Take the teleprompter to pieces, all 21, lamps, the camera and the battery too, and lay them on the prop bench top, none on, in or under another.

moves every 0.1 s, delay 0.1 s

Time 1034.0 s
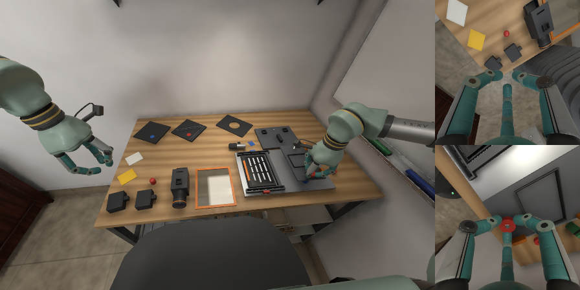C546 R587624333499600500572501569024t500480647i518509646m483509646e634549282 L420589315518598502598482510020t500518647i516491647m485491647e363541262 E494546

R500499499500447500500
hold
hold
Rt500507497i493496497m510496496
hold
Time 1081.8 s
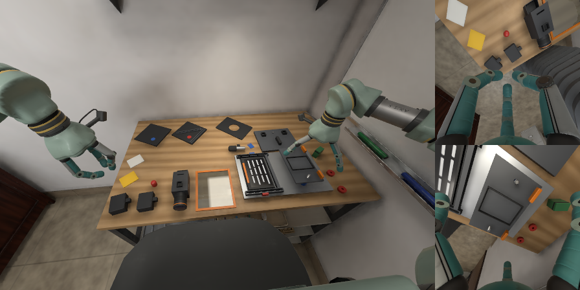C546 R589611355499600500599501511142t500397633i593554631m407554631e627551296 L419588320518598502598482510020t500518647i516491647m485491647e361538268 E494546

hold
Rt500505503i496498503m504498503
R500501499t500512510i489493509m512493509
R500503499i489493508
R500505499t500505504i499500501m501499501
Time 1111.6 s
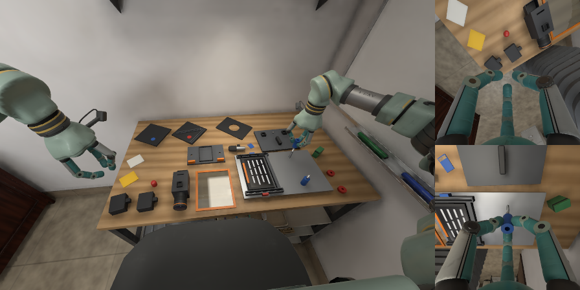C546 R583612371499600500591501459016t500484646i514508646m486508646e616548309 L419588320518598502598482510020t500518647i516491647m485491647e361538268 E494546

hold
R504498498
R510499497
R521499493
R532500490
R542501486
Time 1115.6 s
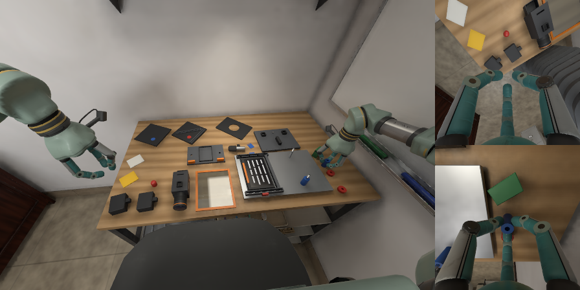C546 R620634362500600501591501459016t500484646i514508646m486508646e628557294 L419588320518598502598482510020t500518647i516491647m485491647e361538268 E494546

R500501499
R500501498
R500498499
hold
hold
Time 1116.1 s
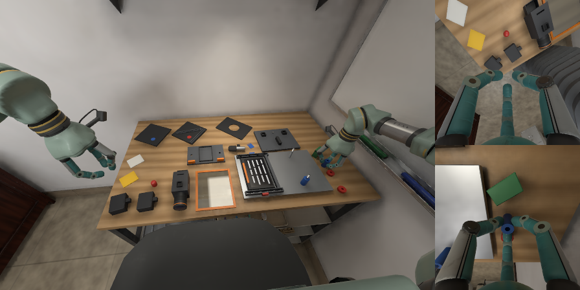C546 R620634362499600501591501459016t500484646i514508646m486508646e628557294 L419588320518598502598482510020t500518647i516491647m485491647e361538268 E494546

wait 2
Rt500511495i489492494m511492494
Rt500510495i490492494m510492494
Rt500505498i495496498m505496498
Rt500499500i500501500m500501500
Rt500498500i501501500m499501500
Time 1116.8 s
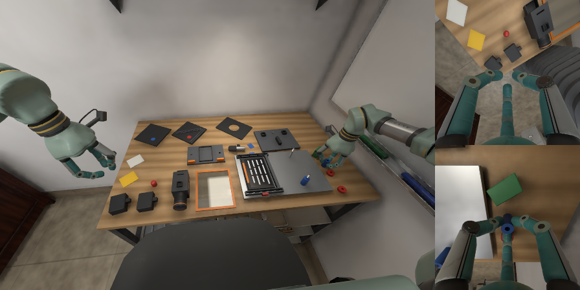C546 R620634362500600501591501459017t500484647i514508647m486508647e628557294 L419588320518598502598482510020t500518647i516491647m485491647e361538268 E494546

R499499498t500497500i502501500m498501500
Rt500497500i503502500m497502500
Rt500492500i507504500m493504500
Rt500491500i509505500m491505500
hold
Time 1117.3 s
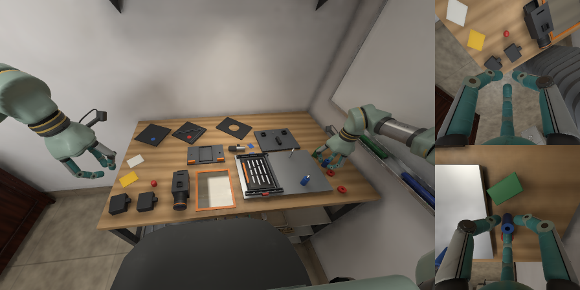C546 R620634362500600501591501459030t500477647i520512647m480512647e628557294 L419588320518598502598482510020t500518647i516491647m485491647e361538268 E494546

Rt500496500
hold
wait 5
R499495499
R499492499
R499484499
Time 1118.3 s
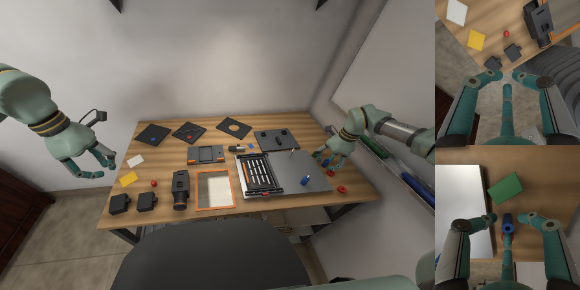C546 R620634362500600501591501459042t500471647i525515647m475515647e628557294 L419588320518598502598482510020t500518647i516491647m485491647e361538268 E494546

R498477498
R495468496
R490462492
R483461486
R475463480
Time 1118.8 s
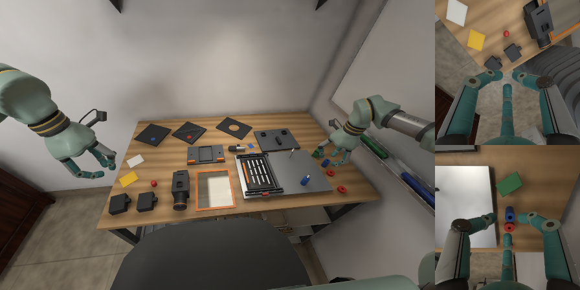C546 R618624361500600501591501459042t500471647i525515647m475515647e629554292 L419588320518598502598482510020t500518647i516491647m485491647e361538268 E494546

R467471473
R461478467
R455485464
R450491462
R448497464
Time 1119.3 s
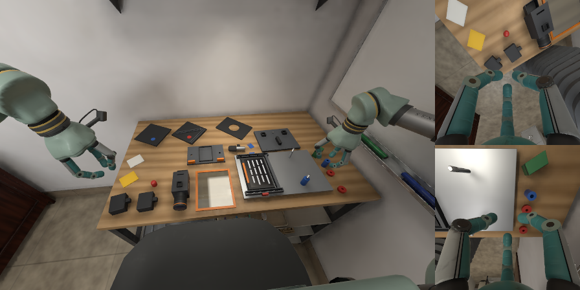C546 R605615350500600501591501459042t500471647i525515647m475515647e633550286 L419588320518598502598482510020t500518647i516491647m485491647e361538268 E494546

R451503467
R458510473
R468516479
R478521486
R487524491
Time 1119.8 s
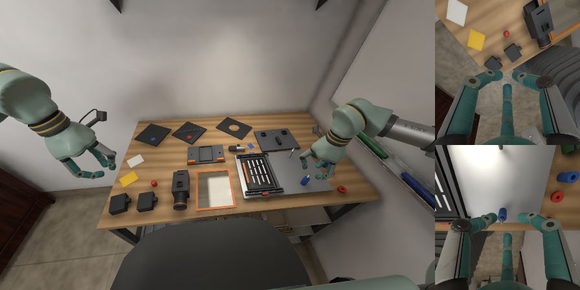C546 R588618340500600501591500459042t500471647i525515647m475515647e633551286 L419588320518598502598482510020t500518647i516491647m485491647e361538268 E494546

R493524494
R496524496
R498521498
R499519498
R500514499
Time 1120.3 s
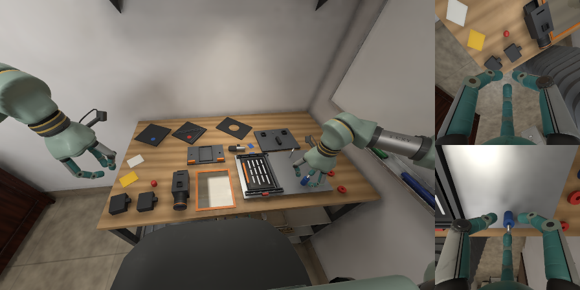C546 R585627338500600501591501459042t500471647i525515647m475515647e633555287 L419588320518598502598482510020t500518647i516491647m485491647e361538268 E494546

R500509499
hold
hold
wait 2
Rt500505500i495497500m505497500
R501498499
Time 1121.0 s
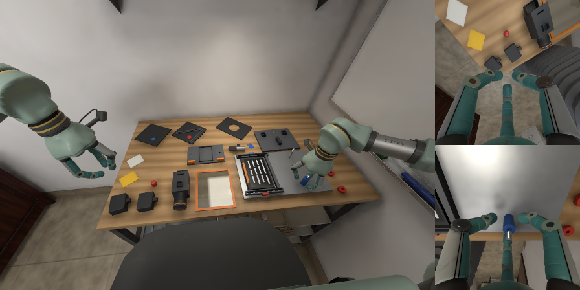C546 R585630338500600501591501459042t500471647i525515647m475515647e632556287 L419588320518598502598482510020t500518647i516491647m485491647e361538268 E494546

Rt500505500
Rt500505500i495497500m505497500
Rt500505500i495497500m505497500
Rt500505500i495497500m505497500
Rt500505500i495497500m505497500
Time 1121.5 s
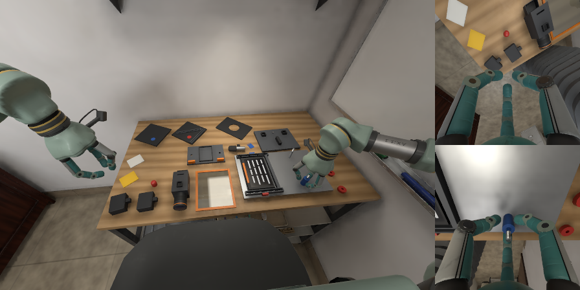C546 R586630338500600501591501459026t500479647i518511647m482511647e632556287 L419588320518598502598482510020t500518647i516491647m485491647e361538268 E494546

Rt500505500i495497500m505497500
Rt500505500i499499500m501500500
Rt500501500i497498499m503499499
Rt500504498i492496496m508496496
Rt500507496i487493493m513493493
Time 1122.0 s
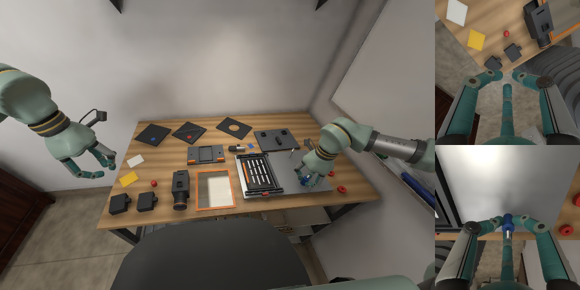C546 R586630338500600501591501459019t500484647i515509648m485509648e632556287 L419588320518598502598482510020t500518647i516491647m485491647e361538268 E494546

Rt500510495i485492492m514491492
hold
Rm513493493
R500499500
Rm514494493
R501499499
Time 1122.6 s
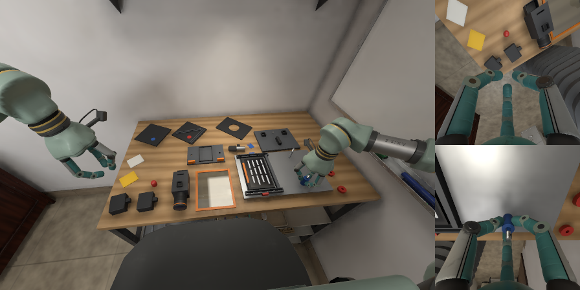C546 R586630338500600501591501459016t500485646i514508647m486508647e632556287 L419588320518598502598482510020t500518647i516491647m485491647e361538268 E494546

hold
hold
hold
R501499500
hold
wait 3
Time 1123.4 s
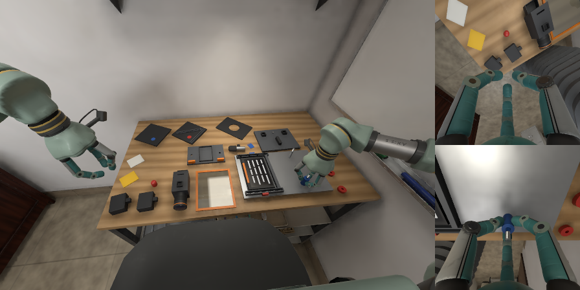C546 R586630338500600501591501459016t500485646i514508647m486508647e633556287 L419588320518598502598482510020t500518647i516491647m485491647e361538268 E494546

R500498500
R500497499500500500500
R501496499
R501495499
R501494499
R501494499
R501493499
R502493499
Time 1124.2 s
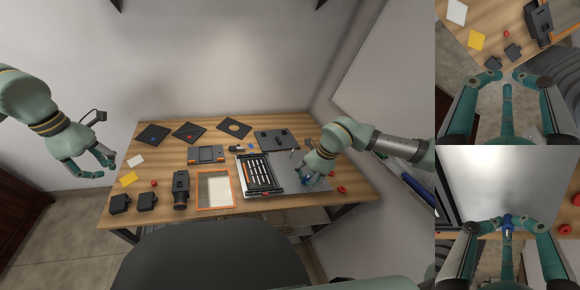C546 R586629338499600500591501459016t500485646i514508647m486508647e633556287 L419588320518598502598482510020t500518647i516491647m485491647e361538268 E494546

R502492499
R502492500
R501491500
R501491500m514496493
R501490500
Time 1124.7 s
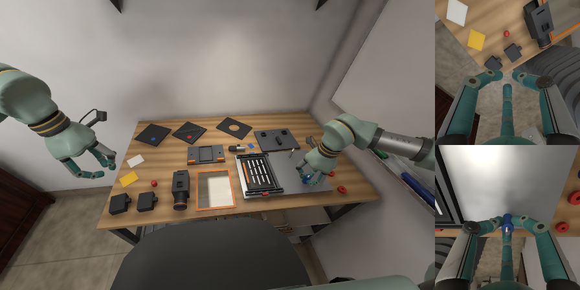C546 R586627338499600500591501459016t500485646i514508647m486507647e633555286 L419588320518598502598482510020t500518647i516491647m485491647e361538268 E494546

R501490500
R501491500
R501491500
R501491499
R501491499
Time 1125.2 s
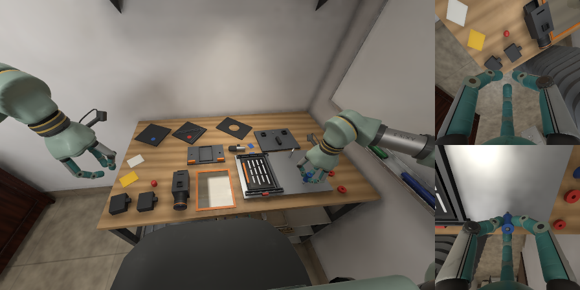C546 R586624338499600500591501459016t500485646i514508647m486508647e633554286 L419588320518598502598482510020t500518647i516491647m485491647e361538268 E494546

R501491500
R500491500
R500491500
R500491499
R501491498
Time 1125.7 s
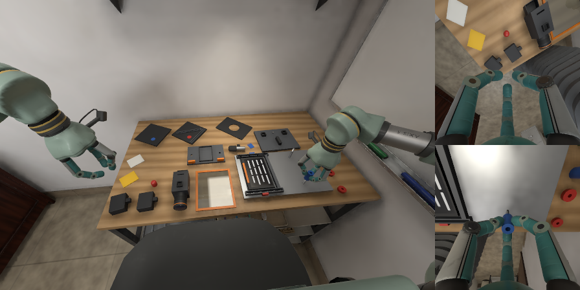C546 R586621338499600500591501459016t500485646i514508647m486508647e633553286 L419588320518598502598482510020t500518647i516491647m485491647e361538268 E494546

R501490498
R501491498
R500491499
R501492499
R501491499
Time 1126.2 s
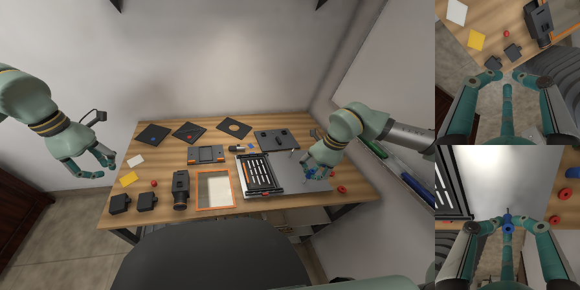C546 R586618338499600501591501459016t500485646i514508647m486508646e634552286 L419588320518598502598482510020t500518647i516491647m485491647e361538268 E494546

R501491499
R500491499
R500491499
R500492499
R500491499
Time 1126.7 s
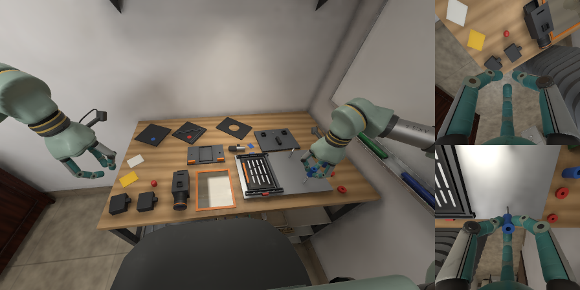C546 R586615338499600501591501459016t500485646i514508647m486508646e634551285 L419588320518598502598482510020t500518647i516491647m485491647e361538268 E494546

R499492499
R499492499
R499493499
R500494500
hold
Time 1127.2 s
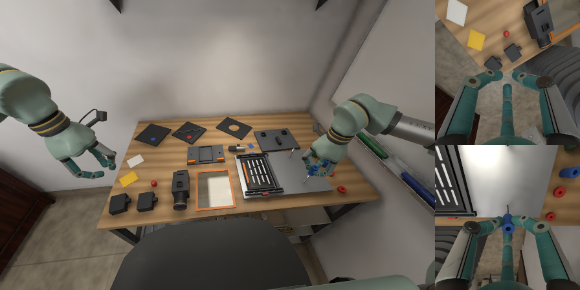C546 R586612338499600500591501459016t500485646i515508647m486508646e634550285 L419588320518598502598482510020t500518647i516491647m485491647e361538268 E494546

Ri485493492m512495494
hold
hold
R503499498
R508499498
R518500499
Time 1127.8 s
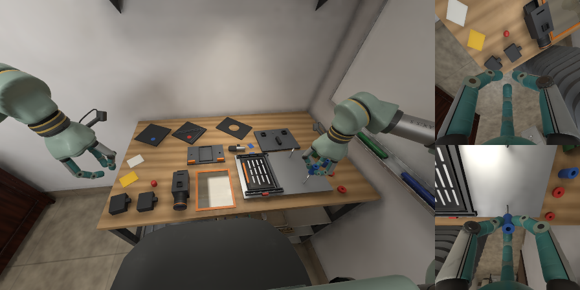C546 R586612338499600500591501459016t500485646i514508647m486508646e634550286 L419588320518598502598482510020t500518647i516491647m485491647e361538268 E494546

R528501500
R540501502
R550502504
R556504505
R558508505
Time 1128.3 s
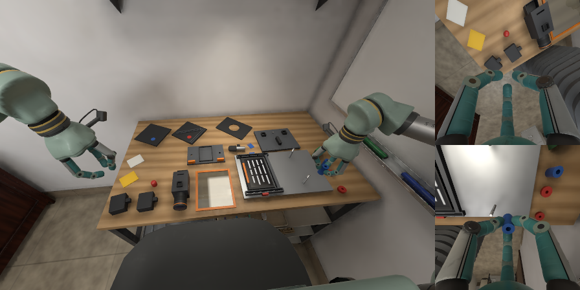C546 R598612338499600500591501459016t500485646i514508647m486508646e636550280 L419588320518598502598482510020t500518647i516491647m485491647e361538268 E494546

R554512504
R548516502
R537520501
R527524500
R515527500
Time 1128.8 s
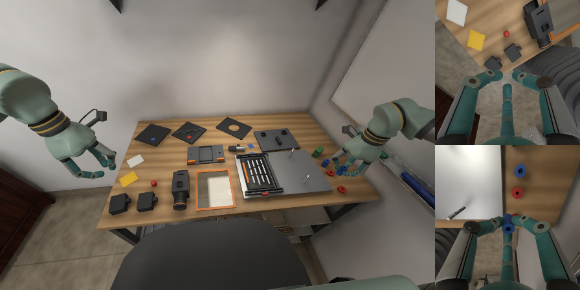C546 R618618340499600500591501459016t500485646i514508647m486508646e639551273 L419588320518598502598482510020t500518647i516491647m485491647e361538268 E494546

R507528500
R502526500
R500523500
R499517499
R499511499
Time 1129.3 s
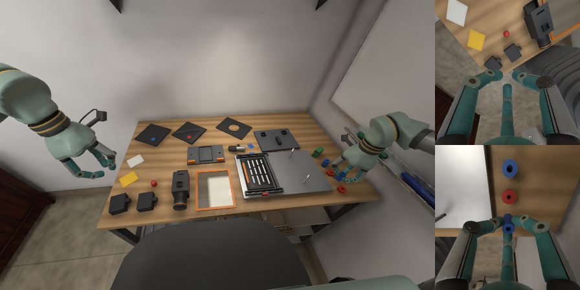C546 R622628341499600500591501459016t500485646i514508647m486508646e638553274 L419588320518598502598482510020t500518647i516491647m485491647e361538268 E494546

R500505499
hold
R500500499
hold
hold
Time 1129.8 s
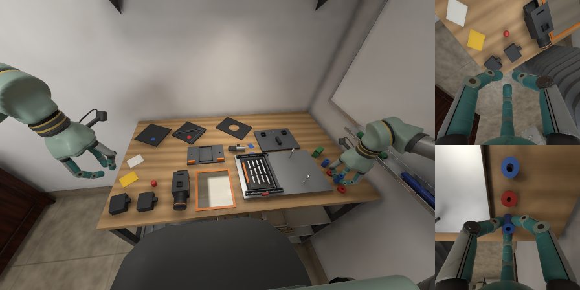C546 R622632341499600500591501459016t500485646i514508647m486508646e638554275 L419588320518598502598482510020t500518647i516491647m485491647e361538268 E494546

hold
Rt500509495i484493491m512495495
hold
R499499499
R499500499
R499501499
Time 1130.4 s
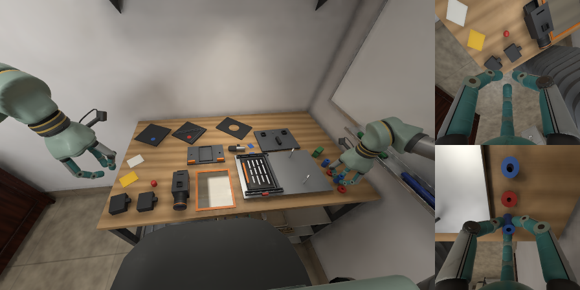C546 R622632341499600500591501459016t500486645i514509647m486509647e638554275 L419588320518598502598482510020t500518647i516491647m485491647e361538268 E494546

R499501499
R500501499
R500501499
R499501499
R499501500
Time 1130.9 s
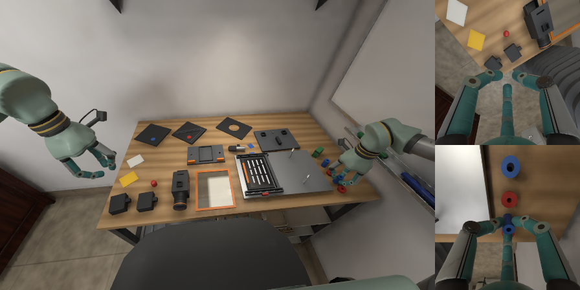C546 R622633341499600500591501459016t500486645i514509647m486509647e638554275 L419588320518598502598482510020t500518647i516491647m485491647e361538268 E494546

R499501500m514494494
R500501500
R500501500
R500501499
R499501499
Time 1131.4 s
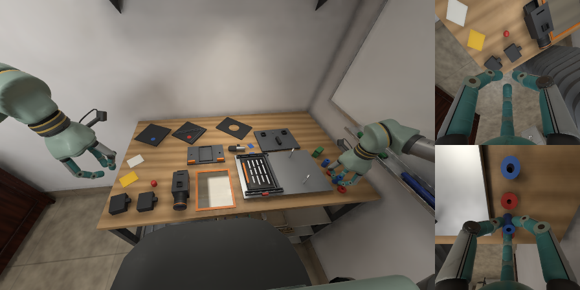C546 R622634341499600500591501459016t500486645i514509647m486509647e638555275 L419588320518598502598482510020t500518647i516491647m485491647e361538268 E494546

R499502499
R500498499
R500498499
hold
hold
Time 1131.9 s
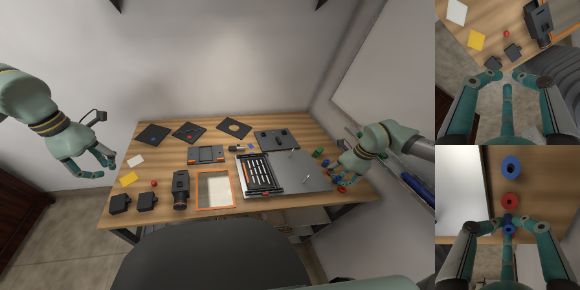C546 R622634341500600500591501459016t500486646i514509647m486508647e638555275 L419588320518598502598482510020t500518647i516491647m485491647e361538268 E494546

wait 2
Rt500507497i486492492m513495493
Rt500504499i493496497m507498497
Rt500499500i500501500m500500501
Rt500499499i501501500m498501500
Rt500498500i502502500m497501500
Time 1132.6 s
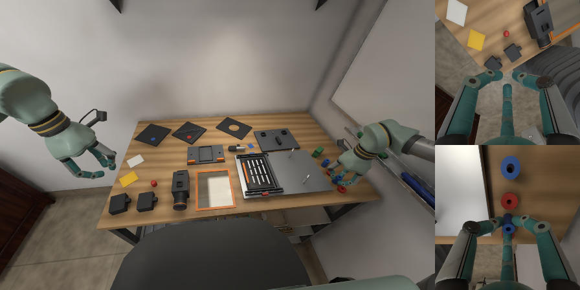C546 R622634341499600500591501459017t500485646i515509647m486509648e638555275 L419588320518598502598482510020t500518647i516491647m485491647e361538268 E494546

Rt500497499i503502499m497502499
Rt500491500i507504499m492505499
Rt500489501i508504500m491505500
Rm493504500
hold
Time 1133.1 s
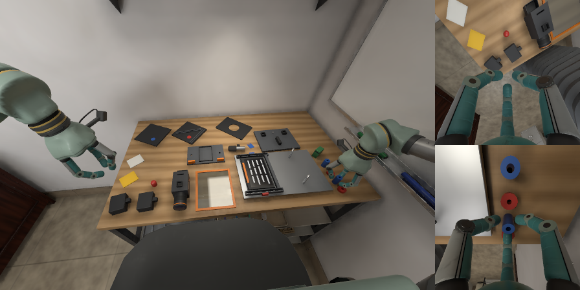C546 R622634341499600500591501459034t500476646i522513646m478513647e638555275 L419588320518598502598482510020t500518647i516491647m485491647e361538268 E494546

Rt500498500
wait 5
R499496499
R499492499
R499485500
R500479500
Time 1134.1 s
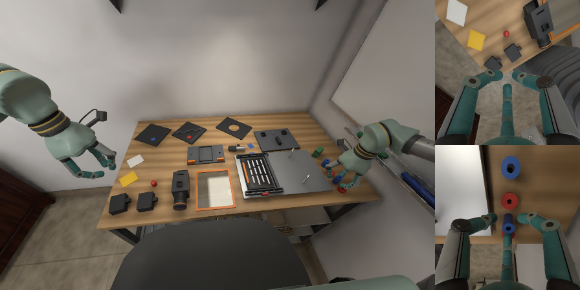C546 R621634341499600500591501459042t500471646i525515647m475515647e638555275 L419588320518598502598482510020t500518647i516491647m485491647e361538268 E494546

R500474500
R499474499
R499477499
R499483499
R500489499
